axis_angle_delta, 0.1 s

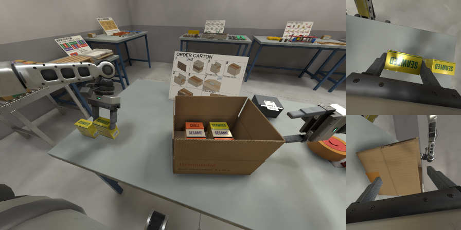R 455 -235 178, -28 93 -24, -7 23 97, 110. L 341 390 112, -46 2 -89, 4 100 0, 74. Base. Head 18 42. Camera 120 26 450, 71 23 -67, 31 -95 0

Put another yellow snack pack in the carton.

right position: 0.0 0.0 0.0
left position: -0.4 -2.0 6.1; rotation: -0.17 0.53 0.83 1.8; gripper: 6.4
base: 0.0 0.0 0.0
